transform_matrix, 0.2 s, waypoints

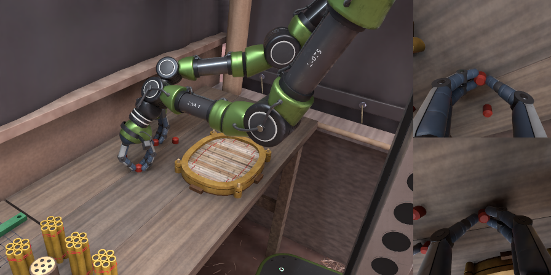R 628 41 20, 0 0 -100, -25 -97 0, 11, tips 0 -14 144, 12 14 146, -12 15 146. L 596 186 20, 0 0 -100, 61 79 0, 12, tips 0 14 144, 12 -15 146, -12 -15 146. Base. Camera 63 909 675, 34 -78 -53, -90 -43 5
right matrix: 0.968 -0.250 0.001 0.628 -0.250 -0.968 -0.004 0.041 0.003 0.004 -1.000 0.020; gripper: 0.011; thumb: 0.000 -0.014 0.144; index: 0.012 0.014 0.146; middle: -0.012 0.015 0.146
left matrix: -0.791 0.612 -0.003 0.596 0.612 0.791 0.001 0.186 0.003 -0.001 -1.000 0.020; gripper: 0.012; thumb: 0.000 0.014 0.144; index: 0.012 -0.015 0.146; middle: -0.012 -0.015 0.146
base: 0.000 0.000 0.000

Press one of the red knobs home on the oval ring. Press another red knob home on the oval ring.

right gripper: 0.000; thumb: 0.000 0.000 0.138; index: 0.012 0.002 0.140; middle: -0.012 0.000 0.140
left matrix: -0.790 0.613 0.000 0.596 0.613 0.790 -0.007 0.186 -0.004 -0.005 -1.000 0.020; gripper: 0.000; thumb: 0.000 -0.001 0.137; index: 0.012 -0.002 0.141; middle: -0.012 -0.002 0.141
base: 0.000 0.001 0.000
